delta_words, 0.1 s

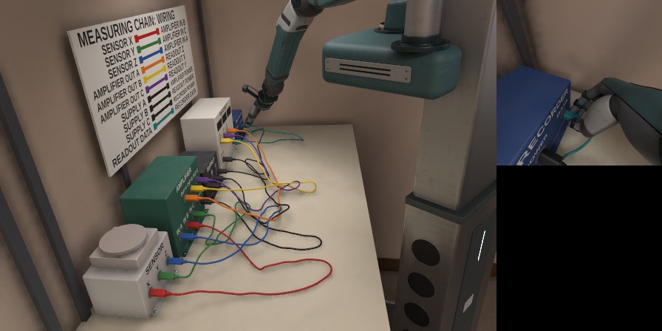R -48 517 1441, -55 83 1, 18 11 98, 8, tips 15 34 123, 24 57 125, 8 57 124. Base. Camera 567, -4 44 90, 100 9 0

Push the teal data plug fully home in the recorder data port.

R right 0 tipaway 0 close 8t504533484i496480491m497484492 B500500500
